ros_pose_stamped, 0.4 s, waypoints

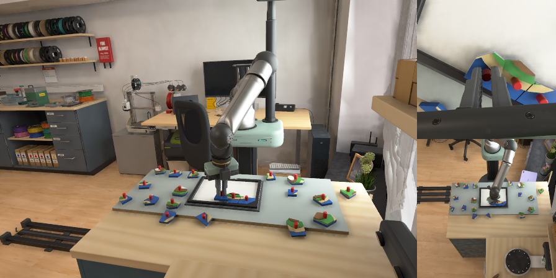R 596 -11 57, -12 -7 -99, -54 84 1, 11. Base. Camera 1441 170 544, -92 -24 -31, -23 97 -6
pose: {position: {x: 0.5965, y: -0.0111, z: 0.0569}, orientation: {x: 0.279, y: -0.958, z: 0.016, w: 0.068}}
gripper: {position: 0.0106}
base: {forward: 0.0000, left: 0.0000, turn_left: 0.000}

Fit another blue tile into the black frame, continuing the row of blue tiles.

pose: {position: {x: 0.5980, y: -0.0094, z: 0.0458}, orientation: {x: 0.285, y: -0.956, z: 0.016, w: 0.067}}
gripper: {position: 0.0000}
base: {forward: 0.0000, left: -0.0005, turn_left: 0.000}
